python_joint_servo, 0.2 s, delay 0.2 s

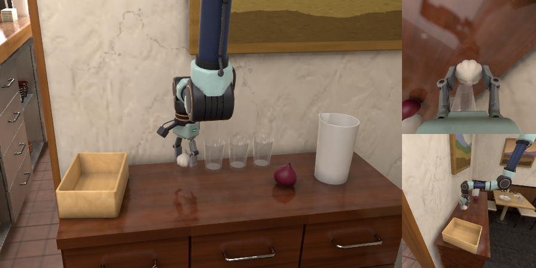R joints 10 2 83 0 -85 55, 341 -62 70, 0 0 -100, 91 42 0, 54. Torso joints 577. Base. Camera -746 340 649, 85 -35 -39, -38 -93 2
arm.servo_j([0.180, 0.029, 1.452, 0.002, -1.481, 0.956])
arm.gripper.move(0.054)
torso.move(0.577)
base.move(0.000, 0.000, 0.000)

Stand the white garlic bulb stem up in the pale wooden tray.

arm.servo_j([0.088, 0.015, 1.621, 0.001, -1.633, 1.040])
arm.gripper.move(0.038)
